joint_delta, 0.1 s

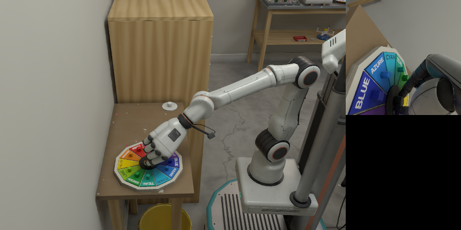R joints -20 -15 121 11 25 -82, 582 194 42, 62 -22 -75, 36 93 2, 7, tips 21 47 176, 22 86 178, 10 63 89, -15 60 80, -31 60 72. Torso joints 200. Camera 457 1069 881, 3 -81 -58, -100 -4 0

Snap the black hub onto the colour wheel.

R500500497497503502493t501506499i501494498m500501500r500500500l501499500
